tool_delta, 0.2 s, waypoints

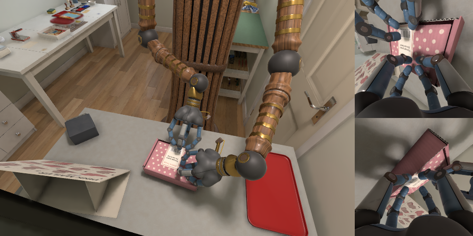R 42 658 417, -23 74 -63, -26 -67 -70, 37, tips 0 -22 180, 30 0 179, 0 35 179, -35 0 179. L 54 654 302, -60 74 30, 75 40 52, 20, tips 0 20 179, 20 0 179, 0 -20 179, -18 -1 178. Base. Camera 751, 3 75 66, 100 -3 0

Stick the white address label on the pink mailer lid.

R501505497488499501487t500513493i500500500m500500500r500500500 L499505506499500500508t500508504i500500500m500500501r479507508 B500500500
